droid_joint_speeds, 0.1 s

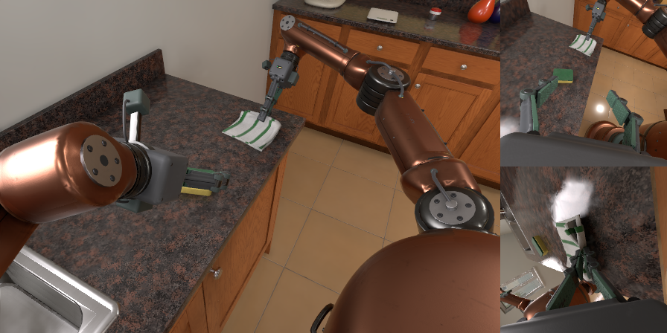R joints 72 83 -56 44 136 -105 -7, 593 -589 943, 8 70 -71, -7 -71 -70, 4. L joints 122 60 -92 102 -39 40 -32, 525 -114 1139, 9 -75 -66, -99 -11 -1, 110. Torso joints 274. Camera 282 189 1511, 29 -66 -69, -89 -45 5

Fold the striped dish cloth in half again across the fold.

[-0.03, 0.03, 0.02, 0.01, 0.04, 0.01, -0.02, 1.00, 0.00, 0.00, 0.00, 0.00, 0.00, 0.00, 0.00, 0.20, 0.000]
